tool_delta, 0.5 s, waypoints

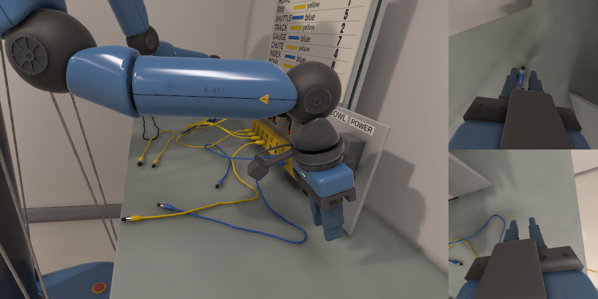R 198 258 360, 37 92 7, 17 0 -99, 25. L -4 309 1218, 11 91 41, 96 0 -27, 27. Base. Camera 362, 4 38 92, 99 -12 0

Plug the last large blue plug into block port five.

R500500500500499499500 L498500536500500500493 B500500500
